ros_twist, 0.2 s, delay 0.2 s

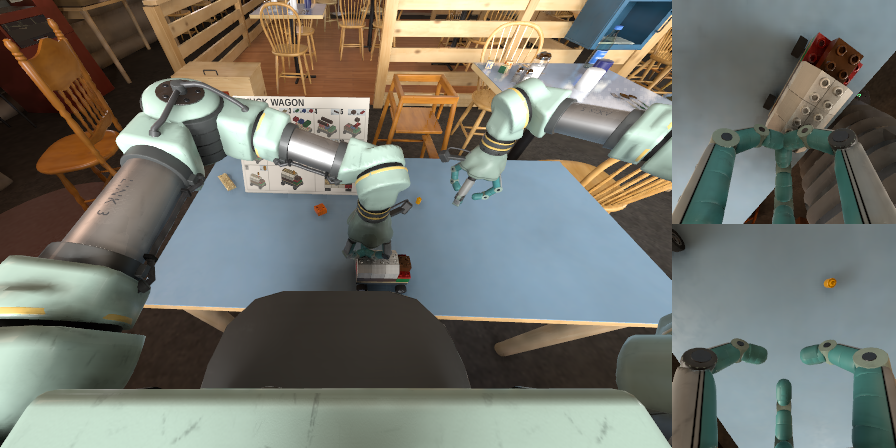R 535 -346 849, 0 0 -100, 73 -69 0, 40, tips 0 -28 133, 24 14 133, -25 14 133. L 374 -70 822, 0 0 -100, -52 -86 0, 0, tips 0 6 132, 6 -4 132, -5 -4 132. Base. Head 0 52. Camera 101 -2 1282, 62 0 -79, 0 -100 0

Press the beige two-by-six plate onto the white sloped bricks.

right_twist: {linear: {x: 0.000, y: 0.000, z: 0.000}, angular: {x: 0.00, y: 0.00, z: 0.00}}
right_gripper: {position: 0.040}
right_thumb: {thumb_x: 0.000, thumb_y: 0.000, thumb_z: 0.000}
right_index: {index_x: 0.000, index_y: 0.000, index_z: 0.000}
right_middle: {middle_x: 0.000, middle_y: 0.000, middle_z: 0.000}
left_twist: {linear: {x: 0.000, y: -0.002, z: 0.049}, angular: {x: 0.00, y: 0.00, z: 0.00}}
left_gripper: {position: 0.000}
left_thumb: {thumb_x: 0.000, thumb_y: 0.000, thumb_z: 0.000}
left_index: {index_x: 0.000, index_y: 0.000, index_z: 0.000}
left_middle: {middle_x: 0.000, middle_y: 0.000, middle_z: 0.000}
cmd_vel: {linear: {x: 0.000, y: 0.000}, angular: {z: 0.00}}
head: {pan: 0.00, tilt: 0.00}
